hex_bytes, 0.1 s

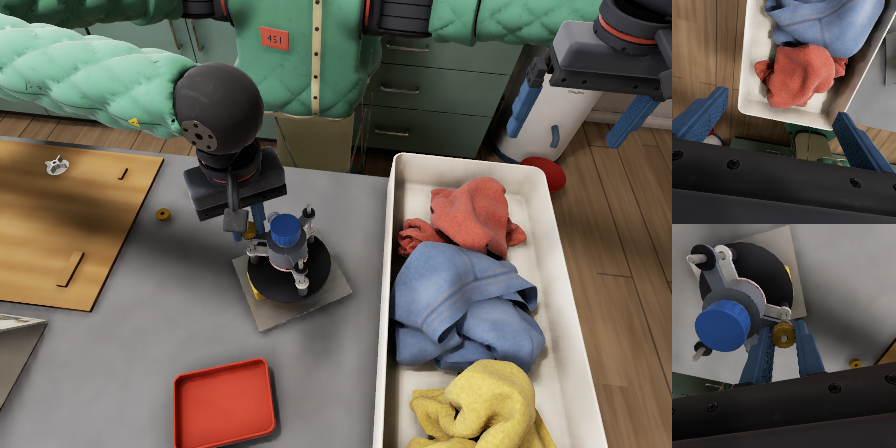R -108 489 332, 0 100 0, -91 0 -41, 22. L 287 338 379, 0 100 0, -99 0 11, 110. Base. Camera 1470, 3 82 57, 100 -3 0

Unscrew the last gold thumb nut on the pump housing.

8018007FA801802585FF6800800800800800800000800800800
